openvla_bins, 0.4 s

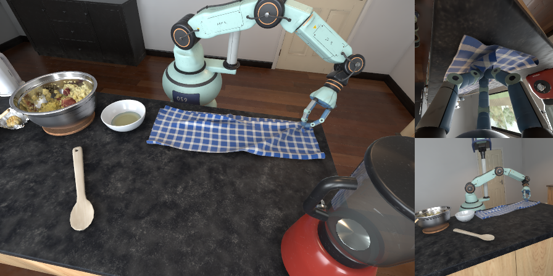R 386 -59 813, -51 82 26, 1 30 -95, 0, tips 0 -8 146, 7 4 145, -3 2 145. Camera 570, 3 -69 -72

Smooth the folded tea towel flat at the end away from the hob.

127 130 122 143 114 108 52 128 128 128 128 128 128 128 128 128
